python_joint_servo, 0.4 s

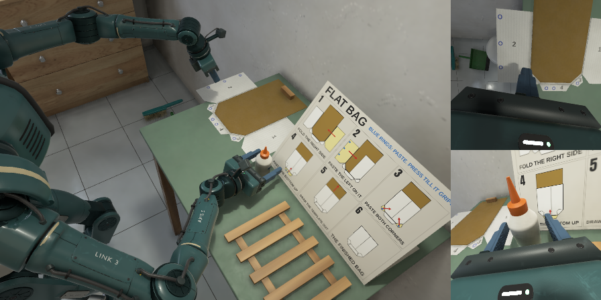R joints 50 42 -82 88 -35 -37 -73, 637 -188 56, 96 18 -21, 18 -98 0, 75. L joints 76 24 -78 61 66 -70 -152, 667 164 98, 37 -6 -93, -17 -99 0, 0. Torso joints 388. Base. Camera 239 -613 837, 32 53 -79, 86 -51 1
right.servo_j([0.881, 0.736, -1.437, 1.527, -0.618, -0.653, -1.271])
right.gripper.move(0.075)
left.servo_j([1.331, 0.417, -1.359, 1.064, 1.144, -1.215, -2.651])
left.gripper.move(0.000)
torso.move(0.388)
base.move(0.000, 0.000, 0.000)

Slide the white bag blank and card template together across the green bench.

right.servo_j([0.853, 0.807, -1.439, 1.649, -0.616, -0.705, -1.287])
left.servo_j([1.331, 0.419, -1.359, 1.068, 1.144, -1.216, -2.649])
